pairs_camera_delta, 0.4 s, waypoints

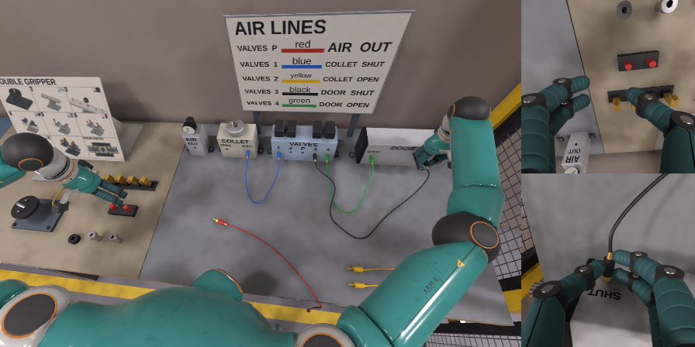R 513 -33 761, 20 44 87, -98 14 15, 7, tips 0 -12 145, 12 13 147, -12 12 147. L -408 63 672, 11 44 89, -96 -20 21, 40, tips 0 29 145, 12 -28 147, -12 -28 146. Base. Camera 732, -8 -53 -85

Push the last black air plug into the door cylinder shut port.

R: position x=+0 y=+1 z=+1 rotation rx=+0.0 ry=+0.0 rz=+0.0 grip=+12 thumb thumb_x=+0 thumb_y=-7 thumb_z=+0 index index_x=+0 index_y=+6 index_z=+0 middle middle_x=+0 middle_y=+7 middle_z=+0 | L: position x=+0 y=+0 z=+0 rotation rx=+0.1 ry=+0.1 rz=+0.0 grip=-1 thumb thumb_x=+0 thumb_y=+0 thumb_z=+0 index index_x=+0 index_y=-1 index_z=+0 middle middle_x=+0 middle_y=+0 middle_z=+0 | base forward=+0 left=+0 turn_left=+0.0
